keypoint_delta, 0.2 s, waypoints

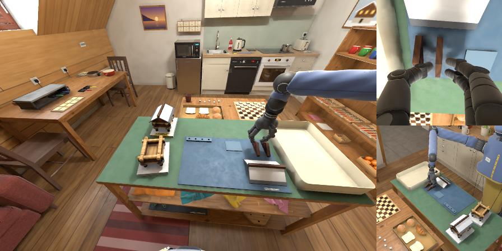R 414 576 526, 0 100 -1, -100 0 9, 27, tips 0 -26 176, 15 24 178, -15 25 178. Base. Camera 1480, -2 65 76, 100 2 0

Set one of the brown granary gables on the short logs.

R500518500495501500504500499t500500500i500499500m500500500 B500500500
